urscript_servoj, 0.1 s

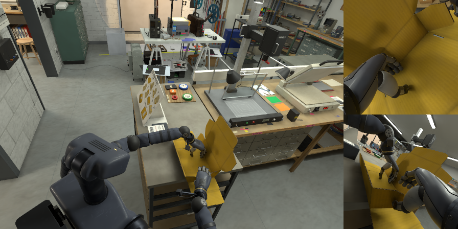R joints 37 60 -53 127 4 -35 68, 541 -141 935, 55 35 -76, 71 27 65, 49, tips 15 15 124, 21 79 125, 4 79 125, -12 80 122, -27 82 110. L joints 70 5 -57 52 62 -64 -12, 691 -33 877, 0 0 -100, -65 76 0, 42, tips 15 -19 124, 21 -76 125, 4 -76 125, -12 -77 122, -27 -79 110. Torso joints 631. Base. Camera -61 -377 1860, 61 48 -63, 66 -75 8
servoj([0.6438, 1.0549, -0.9326, 2.2222, 0.0648, -0.6056, 1.1941]) # right
rq_move(124) # right
set_thumb([0.015, 0.015, 0.124]) # right
set_index([0.021, 0.079, 0.125]) # right
set_middle([0.004, 0.079, 0.125]) # right
set_ring([-0.012, 0.080, 0.122]) # right
set_little([-0.027, 0.082, 0.110]) # right
servoj([1.2223, 0.0791, -0.9964, 0.9064, 1.0881, -1.1102, -0.2146]) # left
rq_move(142) # left
set_thumb([0.015, -0.019, 0.124]) # left
set_index([0.021, -0.076, 0.125]) # left
set_middle([0.004, -0.076, 0.125]) # left
set_ring([-0.012, -0.077, 0.122]) # left
set_little([-0.027, -0.079, 0.110]) # left
set_torso([0.631])
set_base([0.000, 0.000, 0.0000])

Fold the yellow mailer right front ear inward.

servoj([0.7192, 1.0620, -0.9876, 2.1722, 0.1585, -0.5066, 1.1164]) # right
rq_move(130) # right
set_thumb([0.015, 0.017, 0.124]) # right
set_ring([-0.012, 0.079, 0.122]) # right
set_little([-0.027, 0.081, 0.110]) # right
servoj([1.2158, 0.0793, -0.9979, 0.8994, 1.0873, -1.1041, -0.2210]) # left
rq_move(135) # left
set_thumb([0.015, -0.016, 0.124]) # left
set_ring([-0.012, -0.076, 0.122]) # left
